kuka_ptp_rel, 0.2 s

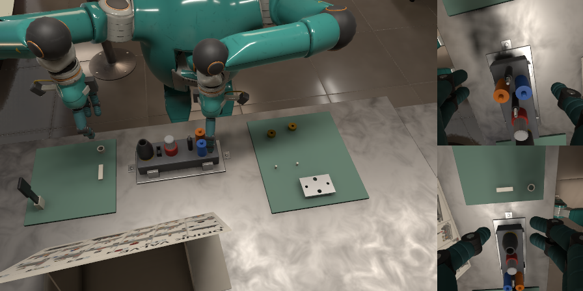R joints 118 87 -56 105 113 -112 -127, 446 -293 205, 0 1 -100, -100 1 0, 48, tips 0 -33 146, 12 32 146, -12 32 147. L joints 135 43 -80 93 -67 93 66, 455 -9 139, -2 2 -100, 97 -25 -3, 102, tips 0 60 146, 12 -59 147, -12 -59 147. Torso joints 380. Base. Camera 979 -81 821, -56 9 -82, 16 99 1

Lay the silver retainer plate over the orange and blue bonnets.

R: GRIP(48.2)
L: PTP_REL {A1 -0.58, A2 2.71, A3 1.16, A4 -0.31, A5 -0.22, A6 1.64, A7 -7.18}
L: GRIP(102.4)
